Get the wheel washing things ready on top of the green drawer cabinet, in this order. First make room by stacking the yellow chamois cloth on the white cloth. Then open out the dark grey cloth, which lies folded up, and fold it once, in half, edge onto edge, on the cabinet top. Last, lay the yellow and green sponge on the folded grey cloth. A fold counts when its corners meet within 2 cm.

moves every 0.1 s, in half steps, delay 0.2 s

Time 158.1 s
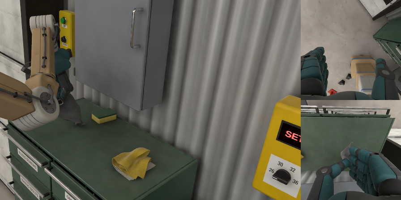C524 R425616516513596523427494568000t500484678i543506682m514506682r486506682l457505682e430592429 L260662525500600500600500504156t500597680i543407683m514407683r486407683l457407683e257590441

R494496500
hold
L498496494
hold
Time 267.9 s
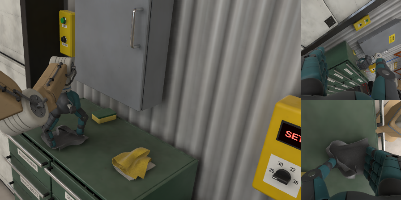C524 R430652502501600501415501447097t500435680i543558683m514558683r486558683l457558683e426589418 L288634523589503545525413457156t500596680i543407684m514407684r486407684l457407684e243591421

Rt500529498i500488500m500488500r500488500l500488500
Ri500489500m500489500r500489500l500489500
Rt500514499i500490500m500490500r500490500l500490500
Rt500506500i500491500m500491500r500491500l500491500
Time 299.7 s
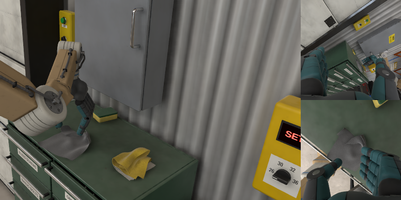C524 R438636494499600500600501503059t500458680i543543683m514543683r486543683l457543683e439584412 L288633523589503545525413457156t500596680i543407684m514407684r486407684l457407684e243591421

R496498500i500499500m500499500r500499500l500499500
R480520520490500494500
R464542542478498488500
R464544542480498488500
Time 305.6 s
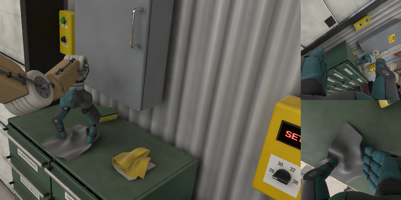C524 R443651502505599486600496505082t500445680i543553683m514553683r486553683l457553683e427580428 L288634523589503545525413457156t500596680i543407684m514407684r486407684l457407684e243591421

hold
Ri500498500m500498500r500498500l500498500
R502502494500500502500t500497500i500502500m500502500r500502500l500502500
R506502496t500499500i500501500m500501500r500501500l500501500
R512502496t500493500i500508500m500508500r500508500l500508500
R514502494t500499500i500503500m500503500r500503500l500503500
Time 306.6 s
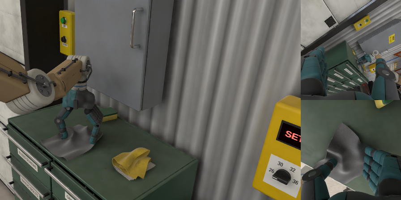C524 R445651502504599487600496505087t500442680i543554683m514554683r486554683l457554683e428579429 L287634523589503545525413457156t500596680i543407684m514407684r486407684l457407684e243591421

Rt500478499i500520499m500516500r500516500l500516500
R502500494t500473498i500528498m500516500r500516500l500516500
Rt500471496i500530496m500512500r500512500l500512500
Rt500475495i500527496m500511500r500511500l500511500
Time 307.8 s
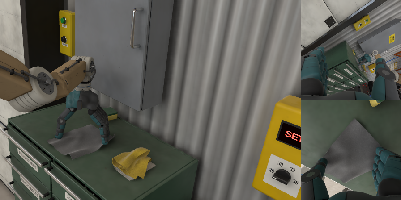C524 R448651502504599486600496505152t500410679i543588682m514588682r486588682l457588682e429578429 L288634523589503545525413457156t500596680i543407684m514407684r486407684l457407684e243591421

R488456484504476504500t500500499i500499500m500499500r500499500l500499500
R486464480506470504500t500499498i500497499m500497499r500497499l500497499
R484466478506468504500t500498499i500500499m500500499r500500499l500500499
R482468478506468506500t500496498i500501499m500501499r500501499l500501499
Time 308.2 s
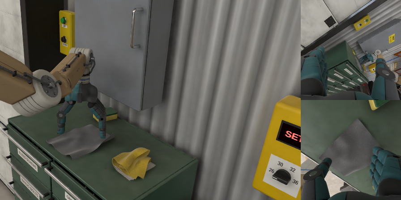C524 R447642500503599489599498516133t500422683i543580685m514580685r486580685l457580685e434580423 L288633523589503545525413457156t500596680i543407684m514407684r486407684l457407684e243591421

R482468480506468506500t500502499i500496500m500496500r500496500l500496500
R484468480504470506500
R484468480504470506500i500495500m500495500r500495500l500495500
R484468480506468506500t500503500i500495500m500495500r500495500l500495500
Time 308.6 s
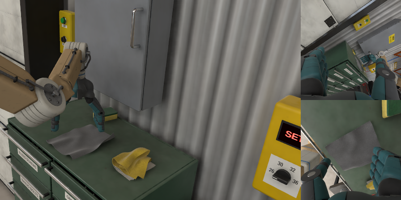C524 R444636496503600495593499537135t500419681i543580684m514580684r486580684l457580684e438581417 L288633523589503545525413457156t500596680i543407684m514407684r486407684l457407684e243591421

R484468478506470504500t500504500i500496500m500496500r500496500l500496500
R490478484504482502500i500496500m500496500r500496500l500496500
R496490492500494502500t500504500i500498500m500498500r500498500l500498500
Rt500500499
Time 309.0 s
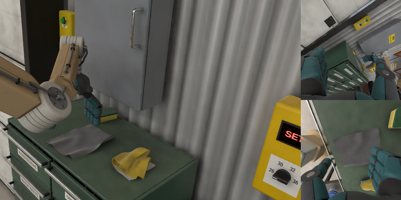C524 R441630492500600500581500558126t500422681i543574684m514574684r486574684l457574684e442581411 L288633523589503545525413457156t500596680i543407684m514407684r486407684l457407684e243591421

Rt500504500i500498500m500498500r500498500l500498500
R498496498500496500500t500501500
R498496498500460500500t500505500i500495500m500495500r500495500l500495500
R498496496500420500500t500506500i500495500m500495500r500495500l500495500
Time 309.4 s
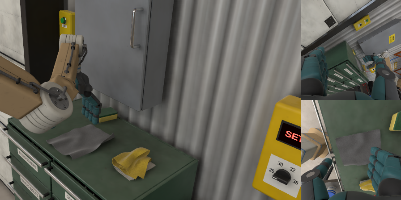C524 R440629492499600500580501560121t500425681i543572684m514572684r486572684l457572684e443581411 L288634524589503545525413457156t500596680i543407684m514407684r486407684l457407684e243591421

R498496496502400500500t500505500i500495500m500495500r500495500l500495500
R498496496502396500500t500506500i500494500m500494500r500494500l500494500
R498496498500396500500t500510500i500489500m500489500r500489500l500489500
R498496498500396500500t500504500i500498500m500498500r500498500l500498500
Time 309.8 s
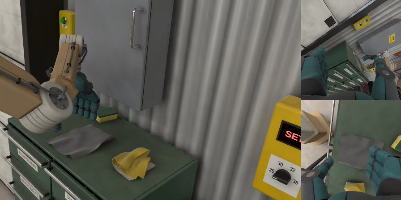C524 R440629492499600500540501591112t500430680i543567684m514567684r486567684l457567684e443581410 L288633523589503545525413457156t500596680i543407684m514407684r486407684l457407684e243591421

R498496498502396500500t500512500i500496500m500496500r500496500l500496500
R498496496502396500500t500502500i500497500m500497500r500497500l500497500
R498496496500396500500t500507500i500491500m500491500r500491500l500491500
R498496498500396500500t500510500i500488500m500488500r500488500l500488500
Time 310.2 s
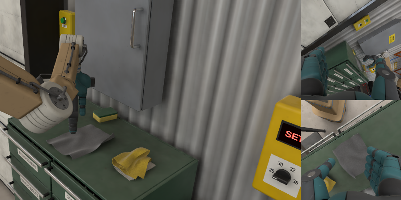C524 R440630492499600500463500593100t500436681i543561684m514561684r486561684l457561684e443581410 L288634524589503545525413457156t500596680i543407684m514407684r486407684l457407684e243591421

R498496498502396500500t500512500i500488500m500488500r500488500l500488500
R500496498502396500500t500512500i500488500m500488500r500488500l500488500
R500496496502396500500t500512500i500488500m500488500r500488500l500488500
R500498500502402498500t500512500i500490500m500490500r500490500l500490500
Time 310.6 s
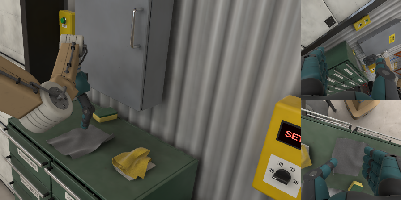C524 R440630492499600500404499529077t500446681i543548684m514548684r486548684l457548684e443581410 L288634523589503545525413457156t500596680i543407684m514407684r486407684l457407684e243591421

R518516512502436486500t500510500i500495500m500495500r500495500l500495500
R536536526506476472500t500505500i500496500m500496500r500496500l500496500
R542546532510498466500i500499500m500499500r500499500l500499500
R540548532510502466500t500507498i500495499m500495499r500495499l500495499
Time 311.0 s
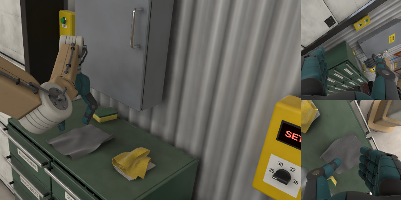C524 R444633494505600501405506470056t500457681i543538684m514538684r486538684l457538684e440583412 L288633523589503545525413457156t500596680i543407684m514407684r486407684l457407684e243591421

R528542520508502476500t500502500i500499500m500499500r500499500l500499500
R510536506t500507498i500497499m500497499r500497499l500497499
R502532498t500500501i500501500m500501500r500501500l500501500
R498528496
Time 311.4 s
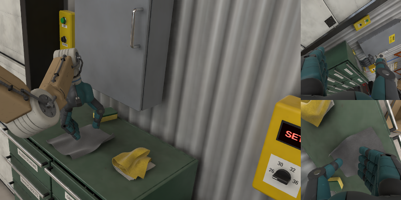C524 R451642500523597506407524471049t500461680i543535683m514535683r486535683l457535683e434587413 L288634524589503546525413457156t500596680i543407684m514407684r486407684l457407684e243591421

R498516496
R498504496t500499500
hold
hold
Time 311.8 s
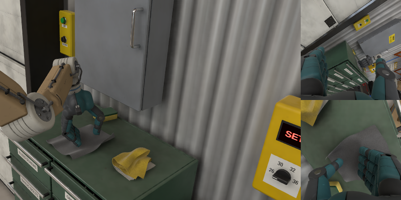C524 R451649500525597507408525472049t500461681i543536683m514536683r486536683l457536683e432589412 L288634523589503546525413457156t500596680i543407684m514407684r486407684l457407684e243591421

hold
R498496498
R498498498
R498500498
hold
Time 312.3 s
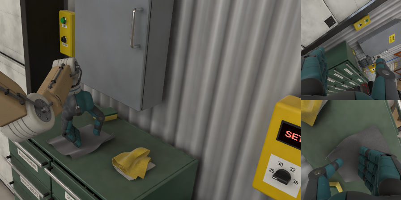C524 R451649500525597507408526472050t500461680i543536683m514536683r486536683l457536683e432589412 L288633523589503545525413457156t500596680i543407684m514407684r486407684l457407684e243591421

hold
R500496498
hold
hold
hold
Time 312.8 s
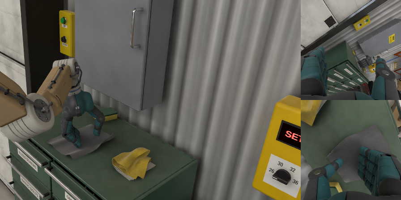C524 R452650500525597507408526472050t500461680i543536683m514536683r486536683l457536683e431589412 L288633523589503545525413457156t500596680i543407684m514407684r486407684l457407684e243591421

R496496498
R490498500
R482498506
R478500508
R476502508
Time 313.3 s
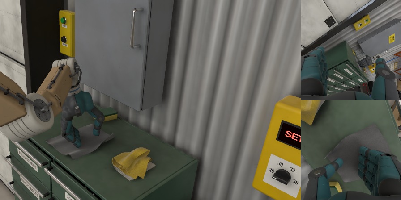C524 R451650501525597507407526472050t500461680i543536683m514536683r486536683l457536683e431590412 L288633523589503545525413457156t500596680i543407684m514407684r486407684l457407684e243591421

R476502508l500501501
R478502508r500501501
R486502504l500502501
Rm500502501r500502501
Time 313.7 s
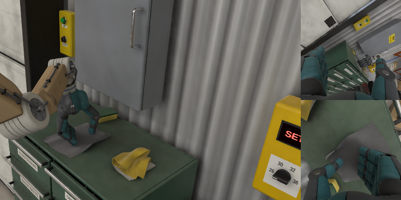C524 R446650504524597507407525472049t500461680i543535683m514535683r486535683l457535683e427590416 L288633523589503545525413457156t500596680i543407684m514407684r486407684l457407684e243591421

hold
Rl500503501
Rr500503501
Rm500503501l500503501
R498494498500500500500
R496478496l500503501
R496462492500498498500t500501500i500499500m500499500r500500501l500500501
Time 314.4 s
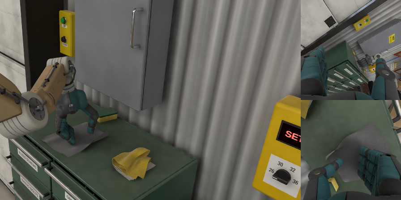C524 R445650504524597507407525472049t500461680i543535683m514535683r486535683l457535683e426590416 L288633523589503545525413457156t500596680i543407684m514407684r486407684l457407684e243591421

R488462484496488502500t500503500r500498500l500498500
R478472476494478508500t500502500i500497500m500497500
R474476472492474512500t500504499i500497499m500498499r500498499l500498499
R474480470492474512500t500509498i500495499m500495499r500495499l500495499
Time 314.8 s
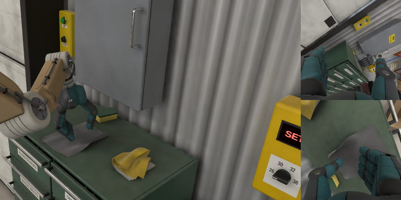C524 R444644503523597507408524468050t500461680i543536684m514536684r486536684l457536684e428590415 L288634524589503545525413457156t500596680i543407684m514407684r486407684l457407684e243591421

R472482472492474512500t500501500i500499500m500499500r500499500l500499500
R472484472492472512500t500506499i500497500m500497500r500497500l500497500
R472482474492472512500t500500501i500499500m500499500r500499500l500499500
R470482474492474512500t500503500i500498500m500498500r500498500l500498500
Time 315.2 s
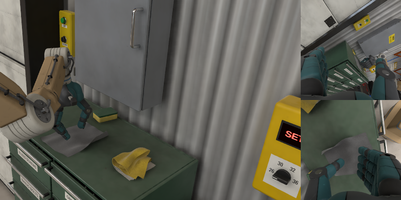C524 R437640497512599505416513447042t500466680i543533683m514533683r486533683l457533683e433589410 L288633523589503545525413457156t500596680i543407684m514407684r486407684l457407684e243591421

R470482474492474512500t500509498i500495499m500495499r500495499l500495499
R474482472492474512500t500499500i500499500m500499500r500499500l500499500
R484488482496484508500t500506498i500497499m500497499r500497499l500497499
R494494492t500497501i500500501m500500501r500500501l500500501
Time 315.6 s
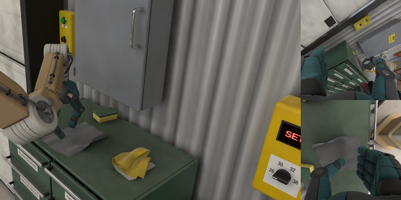C524 R431637491503600501429503430035t500470679i543530683m514530683r486530683l457530683e435589409 L288633523589503545525413457156t500596680i543407684m514407684r486407684l457407684e243591421

hold
hold
R534510484502500498500t500499501i500498500m500498500r500498500l500498500
R568524468506502494500t500502500
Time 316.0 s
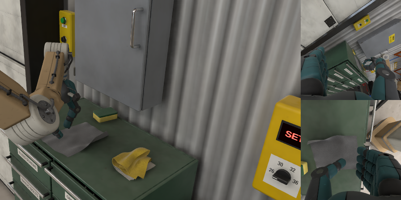C524 R430637490501600500432501427034t500470679i543530684m514530684r486530684l457530684e436589408 L288633523589503545525413457156t500596680i543407684m514407684r486407684l457407684e243591421

R578530460508502494500t500501501i500497500m500497500r500497500l500497500
R566528466510502494500t500504499i500497499m500497499r500497499l500497499
R540530480t500511496i500494498m500494498r500494498l500494498
R510530492t500502500i500499500m500499500r500499500l500499500
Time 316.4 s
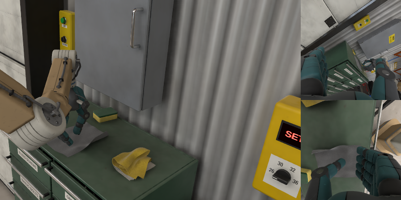C524 R441641485504600503431505427033t500469680i543528684m514528684r486528684l457528684e443587400 L288633523589503545525413457156t500596680i543407684m514407684r486407684l457407684e243591421

R496528498t500499501
R496524496
R498514494
R500502494
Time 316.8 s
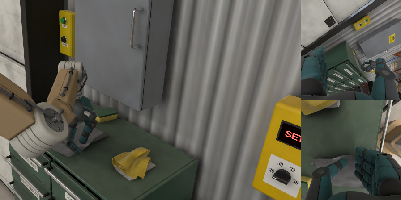C524 R447649483505600506431508428026t500474679i543525683m514525683r486525683l457525683e443588396 L288633523589503545525413457156t500596680i543407684m514407684r486407684l457407684e243591422

hold
hold
hold
hold
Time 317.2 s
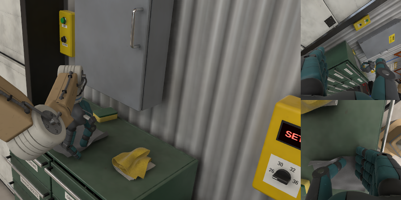C524 R447651482505600506431508428029t500471680i543526684m514526684r486526684l457526684e443589395 L288633523589503545525413457156t500596680i543407684m514407684r486407684l457407684e243591421

R498498498
R498500498
R498500498
hold
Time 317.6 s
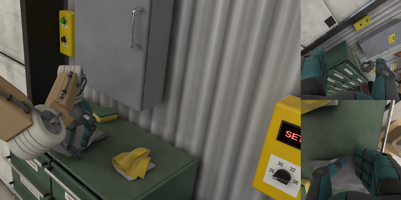C524 R447651483505600506431508428029t500471680i543526684m514526684r486526684l457526684e443589395 L288633523589503545525413457156t500596680i543407684m514407684r486407684l457407684e243591422

R498500498
Rm500501500r500501500
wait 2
R502500500t500494500i500506500m500507500r500507500l500506500
R506500506498500500500t500492500i500508500m500510500r500510500l500508500
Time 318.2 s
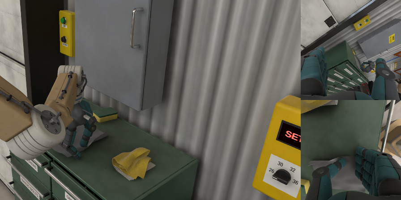C524 R447651483505600506431508428029t500471680i543526683m514526683r486526683l457526683e442589395 L288633523589503545525413457156t500596680i543407684m514407684r486407684l457407684e243591422

R510500508498502502500t500495500i500505500m500508500r500508500l500505500
R510500508498502502500t500491500i500507500m500512500r500512500l500507500
R510500510498500502500t500495500i500503500m500508500r500508500l500503500
R510500510t500491500i500507500m500513500r500513500l500507500
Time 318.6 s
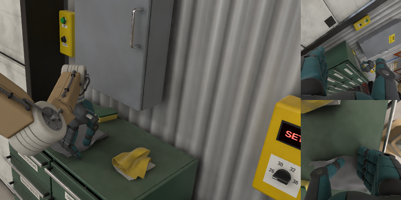C524 R449651485504600504431505428043t500465680i543534683m514534683r486534683l457534683e443588399 L288633523589503545525413457156t500596680i543407684m514407684r486407684l457407684e243591422

R512498510500500500500t500495500i500502500m500508500r500508500l500502500
R512498510t500491500i500506500m500513499r500513499l500506500
R510500508500500500500t500494500i500502500m500508499r500508499l500502500
R510500508t500490500i500506500m500513499r500513499l500506500
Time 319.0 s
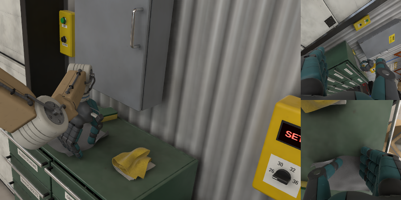C524 R451651487502600502431503428057t500459680i543542683m514542683r486542683l457542683e443586402 L288633523589503545525413457156t500596680i543407684m514407684r486407684l457407684e243591422

R510498508t500494500i500501500m500509499r500509499l500501500
R510498508500500500500t500490500i500505500m500513499r500513499l500505500
R510500510t500494500i500501501m500509500r500509500l500501501
R508498510t500490500i500505501m500514500r500514500l500505501
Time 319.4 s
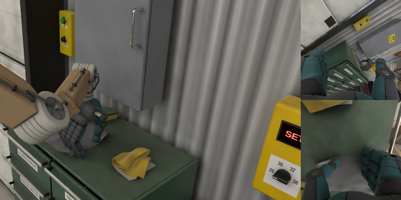C524 R453652490502600502431502428073t500452680i543550683m514550683r486550683l457550683e442585405 L288633523589503545525413457156t500596680i543407684m514407684r486407684l457407684e243591421

R508498508t500494500i500501501m500510500r500510500l500501501
R510500510t500490500i500505500m500514499r500514499l500505500
R510500510500500498500t500494500i500501500m500510499r500510499l500501500
R510500508t500490500i500504500m500514499r500514499l500504500
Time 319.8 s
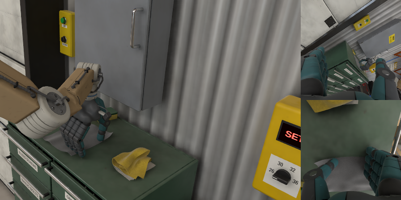C524 R456652492501600501431501428089t500444680i543559683m514559683r486559683l457559683e442583408 L288633523589503545525413457156t500596680i543407684m514407684r486407684l457407684e243591421

R506498506t500487500i500507500m500518498r500518498l500507500
R502498502t500480499i500511500m500524497r500524497l500511500
Rt500474499i500514501m500529496r500527497l500514501
R498498496t500467496m500526496l500511501
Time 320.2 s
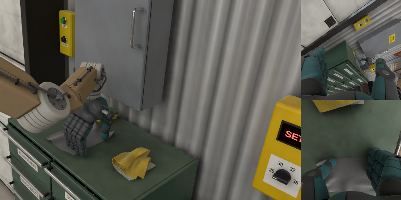C524 R458652495501600500431501428109t500435681i543570683m514570683r486570683l457570683e441582412 L288634524589503545525413457156t500596680i543407684m514407684r486407684l457407684e243591421

Rt500478499i500512501m500523497r500527495l500514501
Rt500490500i500506501m500519497r500522495l500509501
Rt500497501r500518496l500505502
Rm500502500r500512496l500497502
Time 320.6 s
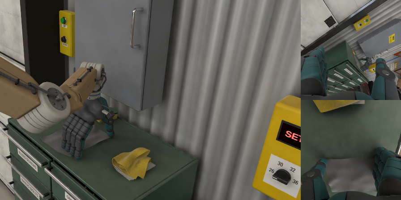C524 R458652495501600501431501428157t500406679i543593682m514593682r486593682l457593682e441582412 L288633523589503545525413457156t500596680i543407684m514407684r486407684l457407684e243591421

Rm500495502r500508497l500493502
Rm500492502r500506497l500492502
R498482498t500502500i500495502m500494502r500502499l500494502
R496458500t500505502i500494503m500494503r500497502l500494503
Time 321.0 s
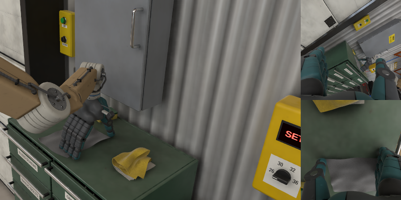C524 R458652494501600501431501428157t500405680i543598682m514598682r486598682l457598682e441582412 L288633523589503545525413457156t500596680i543407684m514407684r486407684l457407684e243591421

R488450498t500512504i500493503m500493503r500493503l500492503
R476464492t500521507i500489504m500489504r500490504l500489504
R466480488500500502500t500503499i500495500m500495500r500495500l500495500
R462486490t500503497i500493499m500493499r500493499l500493499
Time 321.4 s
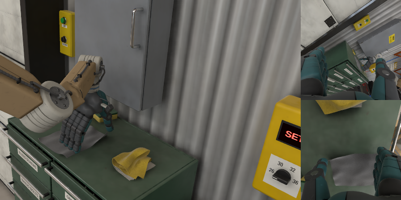C524 R457645495502600501431502428155t500411682i543591684m514591684r486591684l457591684e443581411 L288633523589503545525413457156t500596680i543407684m514407684r486407684l457407684e243591421

R462488492t500501496i500493498m500493498r500493498l500493498
R462490490t500504497i500491499m500491499r500491499l500491499
R460490490t500508498i500490499m500490499r500490499l500490499
R460490490t500509499i500489500m500489500r500489500l500489500
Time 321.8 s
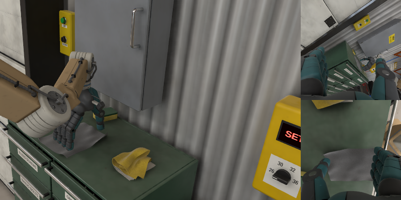C524 R449643493501600501431502428138t500418682i543582684m514582684r486582684l457582684e442583409 L288633523589503545525413457156t500596680i543407684m514407684r486407684l457407684e243591421

R462488490t500510500i500489500m500489500r500489500l500489500
R462488490498498502500t500511500i500489500m500489500r500489500l500489500
R460490490t500511500i500489500m500489500r500489500l500489500
R460490492t500511500i500489500m500489500r500489500l500489500
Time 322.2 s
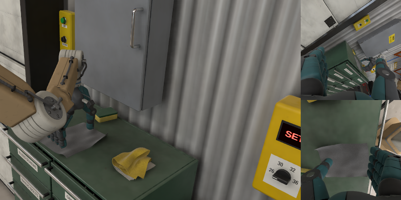C524 R441641491501600501431502428117t500427681i543569684m514569684r486569684l457569684e440586407 L288633523589503545525413457156t500596680i543407684m514407684r486407684l457407684e243591421

R460490492t500511500i500489500m500489500r500489500l500489500
R460490490t500511500i500489500m500489500r500489500l500489500
R470490492t500511500i500489500m500489500r500489500l500489500
Rt500511500i500488500m500488500r500488500l500488500
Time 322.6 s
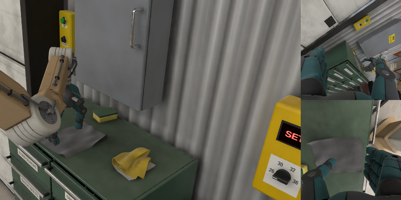C524 R431640489500600501432501427090t500439681i543555684m514555684r486555684l457555684e436589407 L288634523589503545525413457156t500596680i543407684m514407684r486407684l457407684e243591421

Rt500511500i500488500m500488500r500488500l500488500
Rt500512500i500488500m500488500r500488500l500488500
Rt500512500i500487500m500487500r500487500l500487500
Rt500512500i500488500m500488500r500488500l500488500
